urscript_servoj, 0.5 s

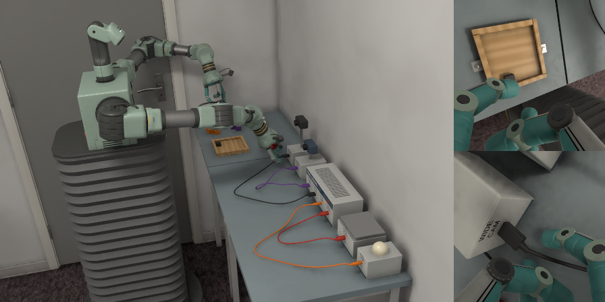R joints 84 -5 -115 55 -130 64 57, 678 50 43, 50 0 -87, -86 -2 -50, 33, tips 0 28 102, 20 10 146, -20 10 146. L joints 108 71 -111 102 -87 75 -67, 482 340 207, 16 -44 -88, 30 -83 47, 31, tips 0 -29 102, 18 -10 147, -18 -11 146. Torso joints 386. Base. Camera 173 -1721 1033, 14 88 -46, 98 -19 -7
servoj([1.4578, -0.0850, -2.0045, 0.9588, -2.2770, 1.1083, 0.9997]) # right
rq_move(197) # right
set_thumb([0.000, 0.028, 0.102]) # right
set_index([0.020, 0.010, 0.146]) # right
set_middle([-0.020, 0.010, 0.146]) # right
servoj([1.8775, 1.2340, -1.9414, 1.7742, -1.5117, 1.3115, -1.1699]) # left
rq_move(200) # left
set_thumb([0.000, -0.029, 0.102]) # left
set_index([0.018, -0.010, 0.147]) # left
set_middle([-0.018, -0.011, 0.146]) # left
set_torso([0.386])
set_base([0.000, 0.000, 0.0000])

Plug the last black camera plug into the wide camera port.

servoj([1.5077, -0.0548, -2.0098, 1.0748, -2.2993, 1.1512, 1.0571]) # right
rq_move(200) # right
set_thumb([0.000, 0.029, 0.101]) # right
set_index([0.018, 0.011, 0.147]) # right
set_middle([-0.019, 0.010, 0.147]) # right
servoj([1.8783, 1.2348, -1.9414, 1.7763, -1.5125, 1.3115, -1.1685]) # left
rq_move(199) # left
set_index([0.017, -0.009, 0.147]) # left
set_middle([-0.018, -0.010, 0.147]) # left
